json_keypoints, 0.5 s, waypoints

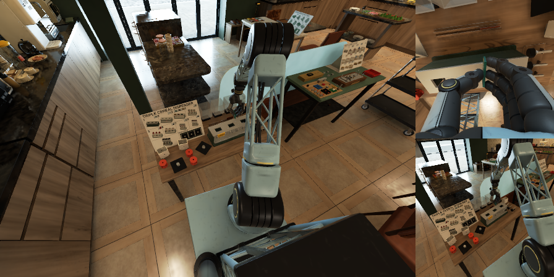R 726 -264 183, -4 0 -100, -8 -100 1, 0, tips 0 -13 175, 30 10 178, 0 10 178, -30 9 178. Base. Camera 11 181 938, 57 -18 -80, -30 -96 0
{"arm": {"points": [731.2, -264.1, 303.4, 726.8, -254.5, 183.4, 725.3, -274.4, 183.6], "thumb": [0.0, -12.6, 174.9], "index": [30.3, 9.9, 177.8], "middle": [0.0, 9.7, 177.6], "ring": [-30.3, 9.1, 178.1]}, "base": [0.0, 0.0, 0.000]}

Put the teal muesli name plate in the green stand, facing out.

{"arm": {"points": [694.0, -277.9, 303.4, 686.7, -280.5, 183.2, 696.6, -297.8, 184.7], "thumb": [0.0, 7.5, 164.4], "index": [30.3, -3.7, 172.0], "middle": [0.0, -2.0, 172.8], "ring": [-30.3, -4.7, 172.2]}}
